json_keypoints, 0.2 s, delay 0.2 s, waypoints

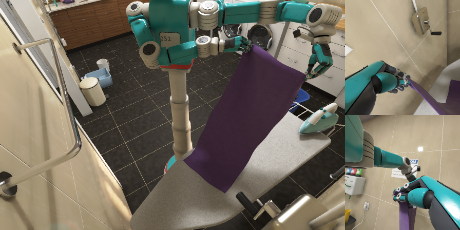R 123 320 1441, -40 84 -38, 53 54 65, 0, tips 9 27 83, 17 34 83, 3 32 85, -8 28 81, -17 30 72. L 280 479 1425, 17 -29 -94, -87 -50 0, 0, tips 10 -30 83, 14 -36 84, 2 -29 83, -8 -29 81, -18 -30 72. Camera 816 242 1771, -65 -24 -72, -25 96 -9
{"right": {"points": [170.5, 219.3, 1485.6, 117.6, 314.3, 1434.0, 128.2, 325.2, 1447.0], "thumb": [9.4, 27.3, 83.1], "index": [16.8, 33.8, 83.2], "middle": [2.5, 31.7, 84.6], "ring": [-8.4, 28.4, 80.6], "little": [-17.4, 29.7, 72.3]}, "left": {"points": [260.4, 513.9, 1537.7, 271.6, 473.9, 1424.7, 288.9, 483.8, 1424.7], "thumb": [10.1, -30.0, 82.5], "index": [14.1, -36.3, 83.8], "middle": [1.8, -29.2, 83.2], "ring": [-8.3, -28.8, 80.6], "little": [-17.5, -30.0, 72.3]}}

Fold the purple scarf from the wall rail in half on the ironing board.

{"right": {"points": [168.8, 218.1, 1490.9, 117.2, 314.1, 1439.7, 127.8, 324.7, 1452.9], "thumb": [11.4, 42.4, 78.3], "index": [13.2, 24.5, 79.1], "middle": [3.2, 25.5, 81.3], "ring": [-8.3, 29.2, 80.2], "little": [-17.8, 30.1, 72.5]}, "left": {"points": [259.6, 514.4, 1537.3, 271.4, 473.8, 1424.5, 289.0, 483.9, 1424.6], "thumb": [11.0, -42.4, 78.4], "index": [13.8, -28.1, 81.0], "middle": [2.9, -25.9, 81.6], "ring": [-8.3, -29.6, 80.6], "little": [-17.5, -30.3, 72.2]}}
